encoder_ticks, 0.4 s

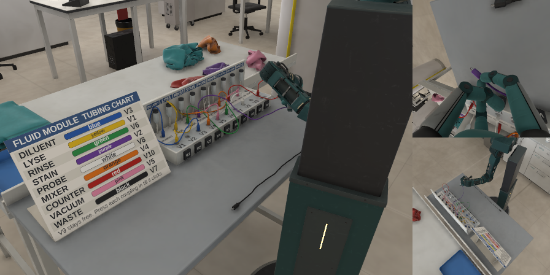R joints -64 7 108 -66 -109 -88, 364 235 985, 43 -3 -90, -60 74 -31, 15, tips 0 29 105, 6 3 148, -9 5 150. Torso joints 795. Base. Camera -898 16 1625, 76 36 -54, 43 -90 0
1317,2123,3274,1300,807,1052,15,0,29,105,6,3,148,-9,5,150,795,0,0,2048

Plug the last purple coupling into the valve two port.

1323,2072,3442,1425,802,1116,0,0,29,105,-7,-4,138,2,-1,143,795,0,0,2048
